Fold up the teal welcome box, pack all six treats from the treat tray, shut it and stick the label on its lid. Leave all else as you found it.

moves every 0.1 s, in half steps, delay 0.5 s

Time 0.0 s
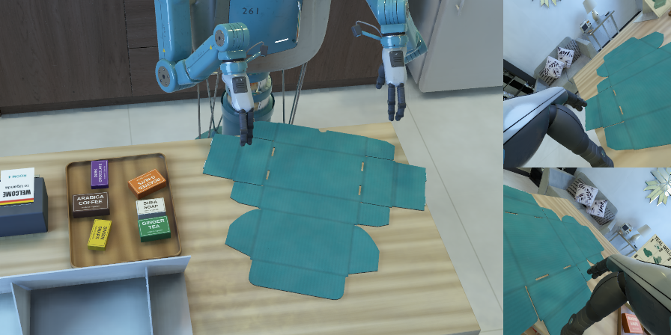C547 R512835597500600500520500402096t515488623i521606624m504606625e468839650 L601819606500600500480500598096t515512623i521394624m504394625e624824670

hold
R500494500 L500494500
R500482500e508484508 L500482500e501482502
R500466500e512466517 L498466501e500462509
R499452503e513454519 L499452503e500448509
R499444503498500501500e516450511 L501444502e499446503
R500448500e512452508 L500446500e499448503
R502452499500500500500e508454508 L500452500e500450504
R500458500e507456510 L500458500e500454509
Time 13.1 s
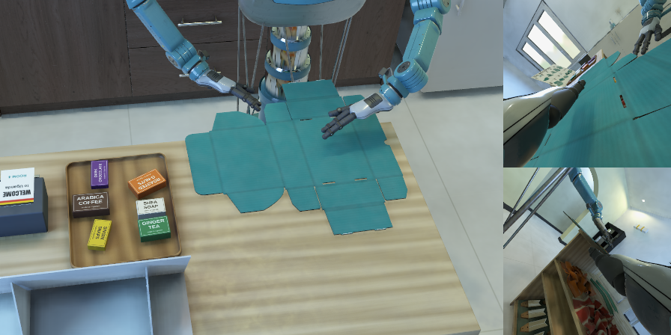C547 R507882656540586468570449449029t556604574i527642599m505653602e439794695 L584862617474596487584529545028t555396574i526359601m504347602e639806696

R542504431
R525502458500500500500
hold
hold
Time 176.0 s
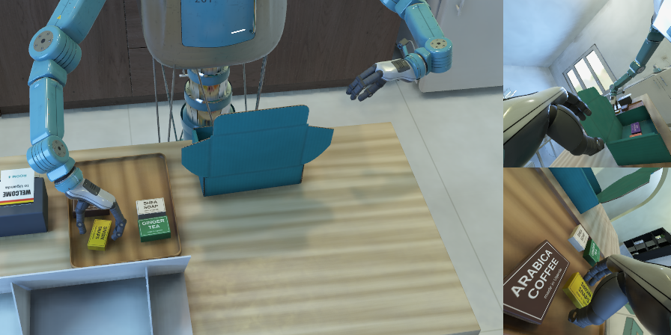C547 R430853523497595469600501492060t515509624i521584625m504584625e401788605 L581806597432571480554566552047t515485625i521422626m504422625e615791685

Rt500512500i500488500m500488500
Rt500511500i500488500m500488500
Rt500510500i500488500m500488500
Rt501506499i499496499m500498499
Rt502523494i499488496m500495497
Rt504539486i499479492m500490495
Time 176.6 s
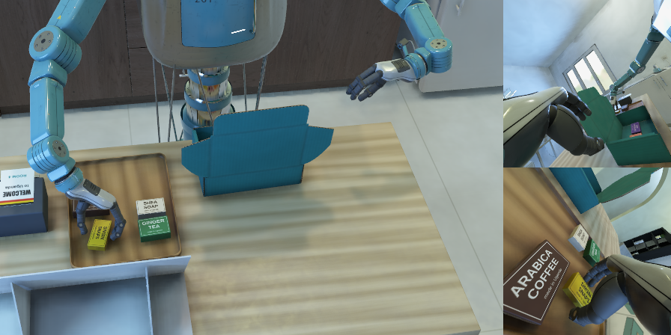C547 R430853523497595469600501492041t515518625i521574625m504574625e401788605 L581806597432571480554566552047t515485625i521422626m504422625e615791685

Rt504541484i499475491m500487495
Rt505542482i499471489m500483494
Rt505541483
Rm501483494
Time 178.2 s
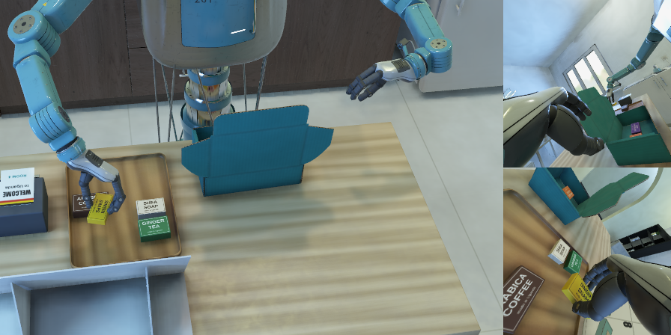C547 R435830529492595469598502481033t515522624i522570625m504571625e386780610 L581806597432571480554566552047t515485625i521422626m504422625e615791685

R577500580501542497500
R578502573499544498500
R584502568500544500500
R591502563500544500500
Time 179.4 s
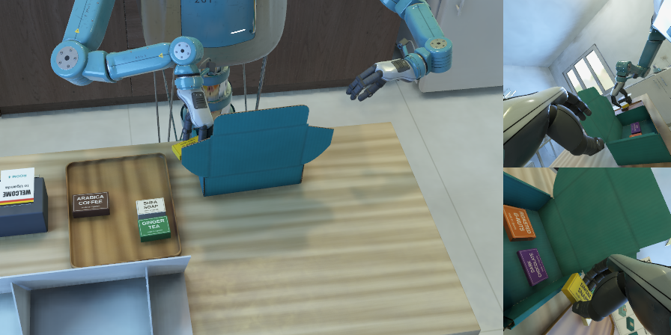C547 R487828574473595487544500410033t515522625i522570625m504571625e419801607 L581806597432571480554566552047t515485625i521422626m504422625e615791685

hold
hold
hold
R502534499
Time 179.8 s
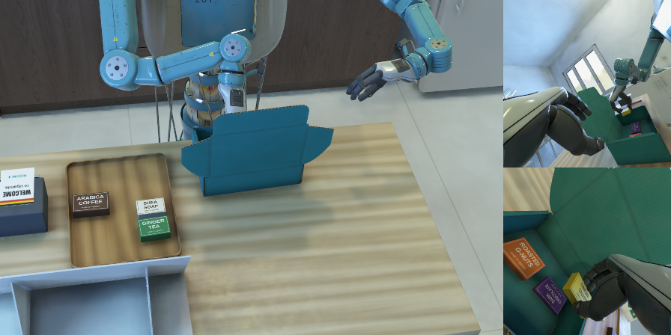C547 R504832580469595494522500402032t515522624i523570625m504569625e442804608 L581806597432571480554566552047t515485625i521422626m504422625e615791685

R500568500
R497582499
R497576499
R500554500i497471489m500486495
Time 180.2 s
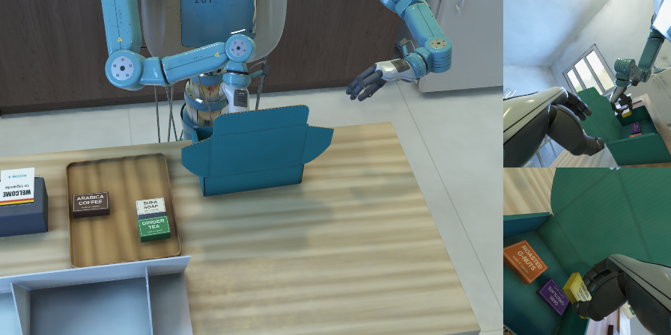C547 R503832580470595493522500402032t515522624i523570625m504569625e442804608 L581806597432571480554566552047t515485625i521422626m504422625e615791685

R500528500
hold
hold
R496508502
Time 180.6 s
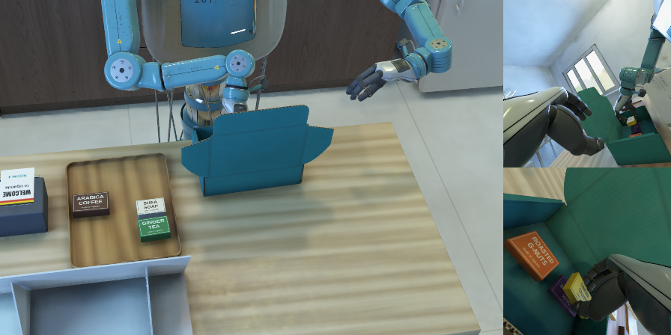C547 R503847580469595494522501402032t515522624i523570625m504569625e440809613 L581806597432571480554566552047t515485625i521422626m504422625e615791685

hold
Rt502542482m502488497
Rt500522494i501485496m501494499
Rt501500500i500499500m500499500
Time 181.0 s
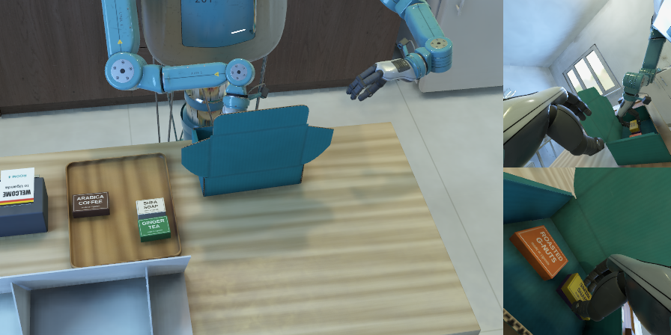C547 R504850580469595492523499403032t516522625i518570625m503568624e440809614 L581806597432571480554566552047t515485625i521422626m504422625e615791685

Rt500499500i500501500m500501500
Rt500499500i499502500m500502500
Rt500499500i499502500m500503501
Rt500498500i500502500m500504501
Rt499492499i501508500m500510501
R500500500t499488499i502513500m501517501
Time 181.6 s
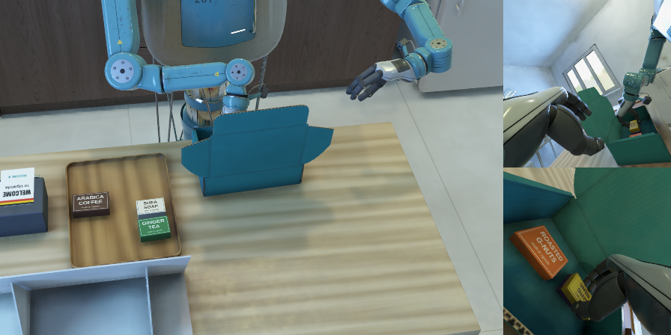C547 R504850580470595492522499403035t517519625i518571625m503568623e440809614 L581806597432571480554566552047t515485625i521422626m504422625e615791685

Rt499487500i502516500m501519501
Ri502511500m501511501
Rt500496500i501504500m501503500
Ri501500500
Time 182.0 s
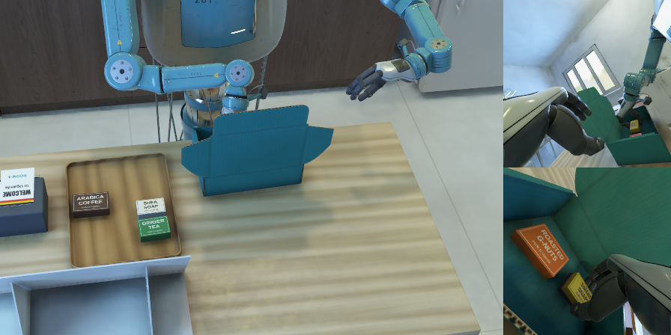C547 R503851580469595493522500402041t516518625i518574625m503572624e440810614 L581806597432571480554566552047t515485625i521422626m504422625e615791685

R501474502e502488490
R501432502e506478480
R493402499e503472472
R479396492501502497500e491466465
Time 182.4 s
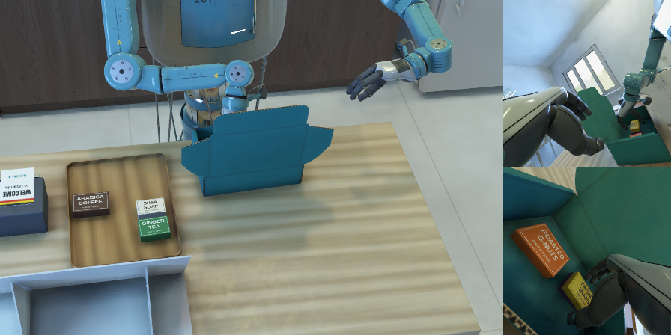C547 R503851580470595493522500402072t515504625i520590626m504591625e440810614 L581806597432571480554566552047t515485625i521422626m504422625e615791685

R451418482502502495500e460466463
R421458474503502492500e419478479
R399488470502502490500e393492499
R393500466502502490500e385494511
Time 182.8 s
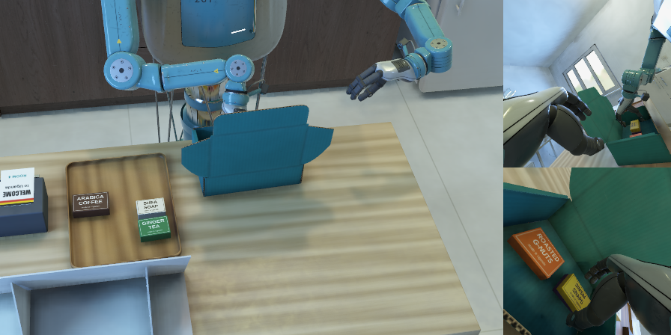C547 R503841580470595493522500403071t515504624i521590626m504590625e440806610 L581806597432571480554566552047t515485625i521422626m504422625e615791685

R394504462502502490500e384490520
R395504454504504489500e387480526
R397504454503504488500e393472530
R400500452501502488500
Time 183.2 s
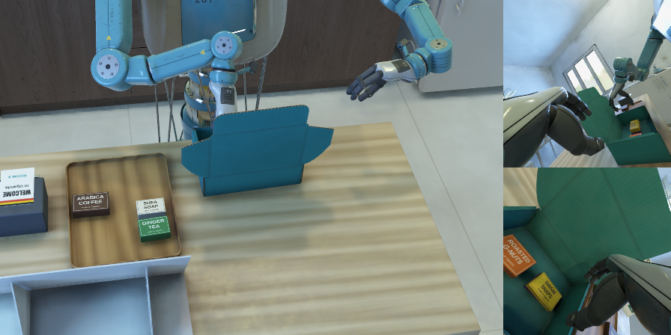C547 R488828575475597495521500402071t515504624i521590626m504590625e425801606 L581806597432571480554566552047t515485625i521422626m504422625e615791685

R402498451502502490500
R402498451502502490500
R402500451501502488500
R401500448501502488500
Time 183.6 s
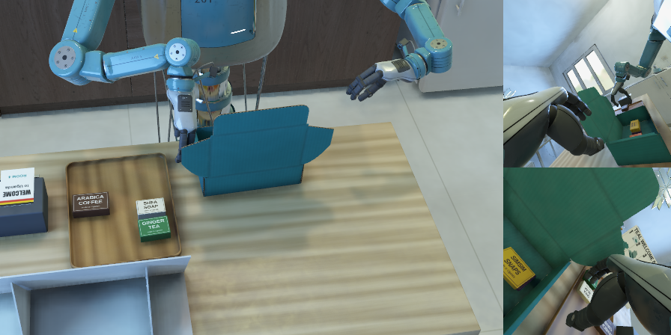C547 R466828567483599497519500402071t515504624i521590626m504590625e401798611 L581806597432571480554566552047t515485625i521422626m504422625e615791685

R402508447501504488500
R407520447501504488500
R425544459500502491500
R452574475
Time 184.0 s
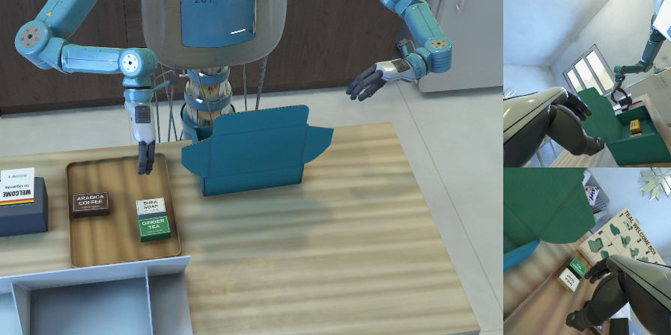C547 R449828558490599499518501402071t515504624i521590626m504590625e384790619 L581806597432571480554566552047t515485625i521422626m504422625e615791685

R476574491501500497500
R490540498
hold
hold
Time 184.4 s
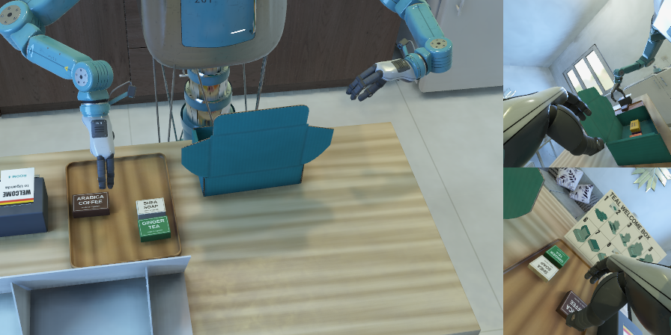C547 R428833546499600500516500401071t515504624i521590626m504590625e375784625 L581806597432571480554566552047t515485625i521422626m504422625e615791685

hold
hold
hold
R503500501
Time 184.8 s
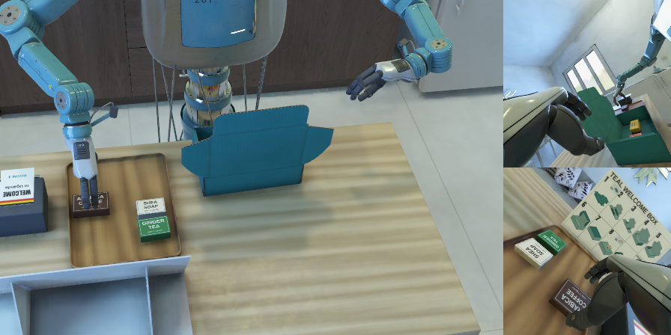C547 R424842545500600501516501401071t515504624i521590626m504590625e376786626 L581806597432571480554566552047t515485625i521422626m504422625e615791685

hold
R502500499
hold
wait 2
R496522500
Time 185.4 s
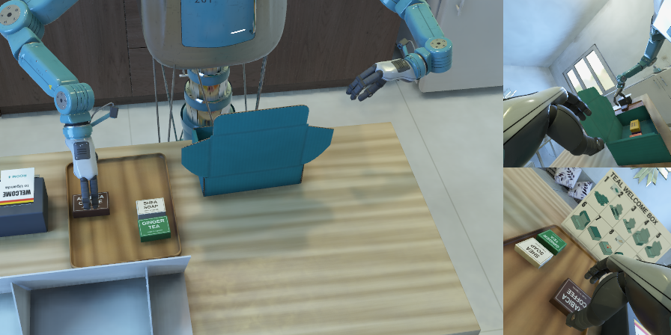C547 R425842545500600501516501401071t515504624i521590626m504590625e376786626 L581806597432571480554566552047t515485625i521422626m504422625e615791685

R491542500
R491548500e505510502
R496540500
R500528500
R501520502
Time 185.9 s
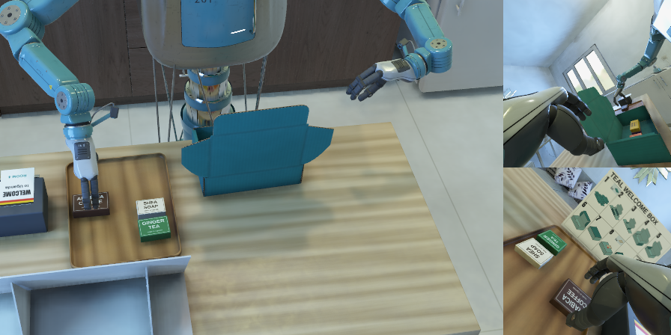C547 R424845545500600501516501401071t515504624i521590626m504590625e376787626 L581806597432571480554566552047t515485625i521422626m504422625e615791685

hold
hold
hold
hold
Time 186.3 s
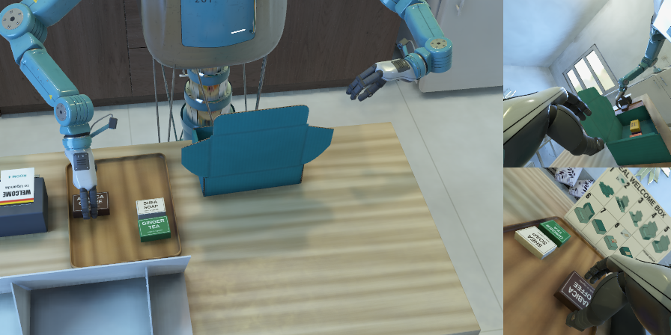C547 R423853545500600501516501401071t515504624i521590626m504590625e378789627 L581806597432571480554566552047t515485625i521422626m504422625e615791685

hold
R497500499
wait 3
Rt500506500i500495500m500494500
Rt500512500i500490500m500489500
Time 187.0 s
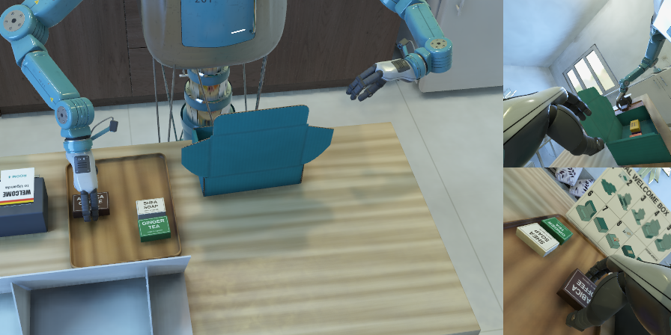C547 R423853545500600501516501401071t515504624i521590626m504590625e378790627 L581806597432571480554566552047t515485625i521422626m504422625e615791685

Rt500512500i500489500m500488500
Rt500511500i500489500m500488500
Rt500499500i500495500m500498500
Rt501515498i500492499m500497499
Rt502532492i499483496m500492497
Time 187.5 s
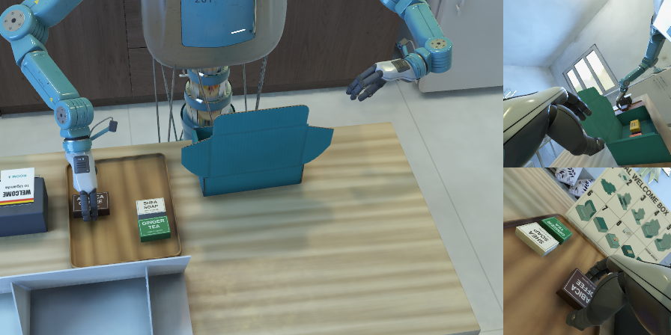C547 R423853545500600501516501401061t515509624i521585626m504584625e378790627 L581806597432571480554566552047t515485625i521422626m504422625e615791685

Rt503544486i499475493m500487496
Rt503541487
Rt504542486i500471492m500483496
hold
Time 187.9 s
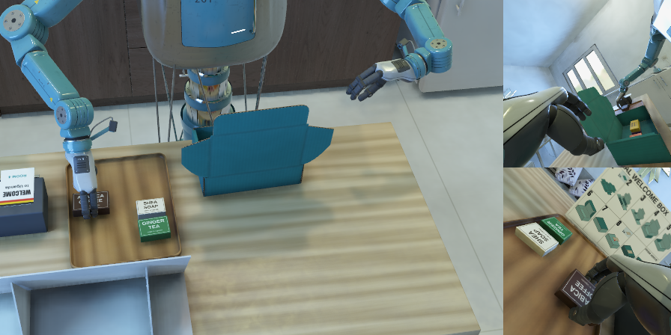C547 R423853545500600501516501401050t515513624i521578626m504579625e378790627 L581806597432571480554566552047t515485625i521422626m504422625e615791685

hold
hold
R501456497
R505414496
R512394503
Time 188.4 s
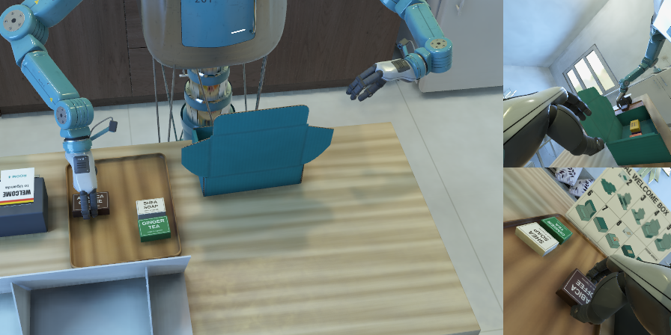C547 R423853545500600501516501401048t515516624i521578625m504578625e378790627 L581806597432571480554566552047t515485625i521422626m504422625e615791685

R524404516
R551428532
R576454543500498500500
R591476548
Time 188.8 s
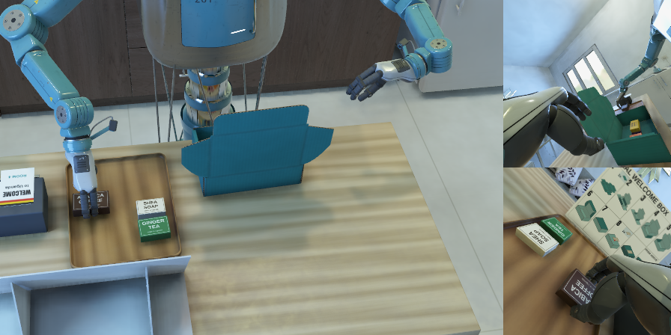C547 R423847544500600500516500401047t515516624i522578625m504578625e376786626 L581806597432571480554566552047t515485625i521422626m504422625e615791685

R595490548
R598496549
R596494550500498500500e554534470
R595496548e558532468
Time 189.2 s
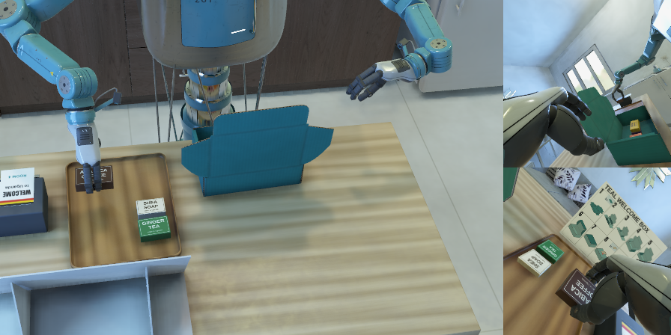C547 R431830549500600500516500401047t515516624i522578625m504578625e376784624 L581806597432571480554566552047t515485625i521422626m504422625e615791685

R595498543500498500500
R599502542502496499500
R603500540
R603500540
